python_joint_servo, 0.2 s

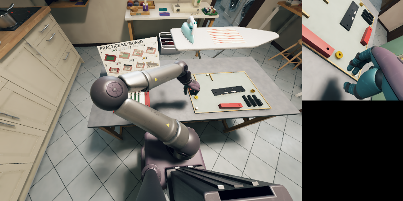R joints -65 52 -93 124 21 50 53, 364 -130 112, -11 0 -99, -2 -100 0, 23, tips 15 28 125, 24 66 126, 7 66 125, -10 40 66, -22 39 59. Torso joints 577. Base. Head -4 60. Camera 8 150 666, 50 -4 -87, -8 -100 0
arm.servo_j([-1.138, 0.910, -1.616, 2.156, 0.366, 0.866, 0.932])
arm.gripper.move(0.023)
arm.move_thumb(0.015, 0.028, 0.125)
arm.move_index(0.024, 0.066, 0.126)
arm.move_middle(0.007, 0.066, 0.125)
arm.move_ring(-0.010, 0.040, 0.066)
arm.move_little(-0.022, 0.039, 0.059)
torso.move(0.577)
base.move(0.000, 0.000, 0.000)
head.move(-0.077, 1.048)

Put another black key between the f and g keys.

arm.servo_j([-0.853, 0.816, -1.547, 2.146, 0.349, 0.663, 0.778])
arm.move_middle(0.007, 0.065, 0.125)
arm.move_little(-0.021, 0.039, 0.059)
